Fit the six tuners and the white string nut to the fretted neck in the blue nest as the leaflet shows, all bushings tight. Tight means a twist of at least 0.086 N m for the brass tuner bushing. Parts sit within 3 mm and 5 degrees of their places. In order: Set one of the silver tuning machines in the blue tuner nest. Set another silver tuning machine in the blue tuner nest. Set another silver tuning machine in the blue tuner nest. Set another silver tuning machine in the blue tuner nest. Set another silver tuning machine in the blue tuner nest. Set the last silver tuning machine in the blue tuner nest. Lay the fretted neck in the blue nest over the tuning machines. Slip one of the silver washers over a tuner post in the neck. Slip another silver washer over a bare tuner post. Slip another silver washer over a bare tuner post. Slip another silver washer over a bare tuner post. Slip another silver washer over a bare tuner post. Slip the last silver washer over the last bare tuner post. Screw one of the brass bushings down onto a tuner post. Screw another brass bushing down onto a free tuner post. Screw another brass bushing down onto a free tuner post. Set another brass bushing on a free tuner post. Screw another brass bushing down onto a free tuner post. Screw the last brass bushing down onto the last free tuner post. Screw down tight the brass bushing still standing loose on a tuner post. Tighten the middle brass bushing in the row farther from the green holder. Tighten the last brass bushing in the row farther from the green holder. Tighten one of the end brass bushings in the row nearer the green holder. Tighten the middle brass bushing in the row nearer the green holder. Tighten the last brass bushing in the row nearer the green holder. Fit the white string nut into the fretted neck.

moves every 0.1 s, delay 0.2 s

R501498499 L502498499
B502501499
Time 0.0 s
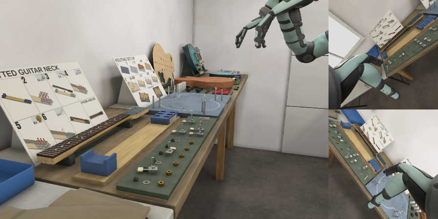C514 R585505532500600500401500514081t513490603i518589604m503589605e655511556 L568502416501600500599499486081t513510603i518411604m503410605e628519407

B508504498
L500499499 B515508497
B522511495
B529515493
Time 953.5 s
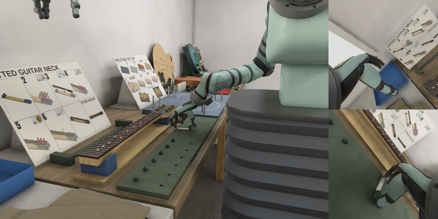C514 R517583505499600499401499517030t513510591i513569591m506536563e603524540 L443486408501600500594499467070t512502605i518420605m503419605e493457332

R501500500
R500500500
R500500500
hold
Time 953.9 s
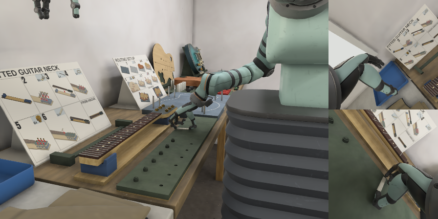C514 R517584505499600499401499517030t513510591i513569591m506536563e603525540 L443486408501600500594499467070t512502605i518420605m503419605e493457332

hold
R502499500t501504500i501496500
Rt501505500i501495500
R502499500
Rt500504500i500495500
Rt500501500i500498500m500500499
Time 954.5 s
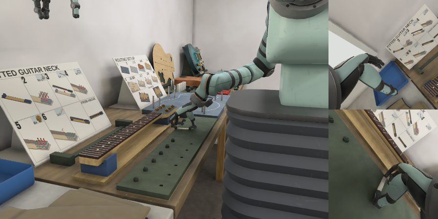C514 R517584505499600499401499517026t513513591i514566591m506536563e603525540 L443486408501600500594499467070t512502605i518420605m503419605e493457332

Rt500503499i500496499m500500497
hold
Rt500504499m500500497
Rm500500497
hold
Rm500500497
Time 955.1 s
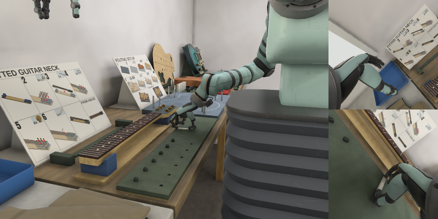C514 R517584505499600499401499517024t513514590i513564591m506536558e603525540 L443486408501600500594499467070t512502605i518420605m503419605e493457332

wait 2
R500497500m500501498
R500494500
R498489501
R495484502500501500500e493494506
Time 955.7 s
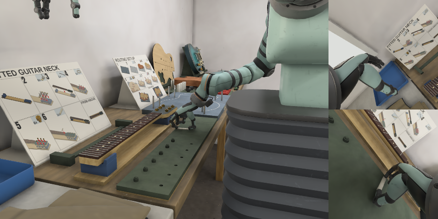C514 R517583505499600499401499517024t513514590i513564591m506537555e603524540 L443486408501600500594499467070t512502605i518420605m503419605e493457332

R492478502500502500500
R489475503500503500500
R486476504500503500500
R484479505500503500500
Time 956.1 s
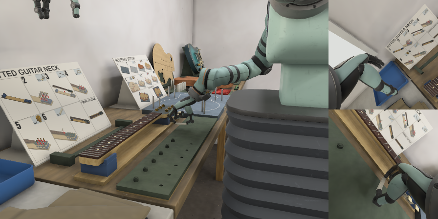C514 R514576506499600499402499519024t513514590i513564591m506537555e599522542 L443486409501600500594499467070t512502605i518420605m503419605e493457332

R480484506500503500500
R476490507500504500500
R474494508500504500500
R473497508500504500500
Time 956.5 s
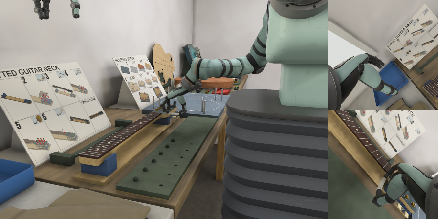C514 R505568508499600499403500524024t513514590i513564591m506537555e591522542 L443486408501600500594499467070t512502605i518420605m503419605e493457332

R475499508501504501500
R479500507501503501500
R485502505500502501500i501496499
R491503503
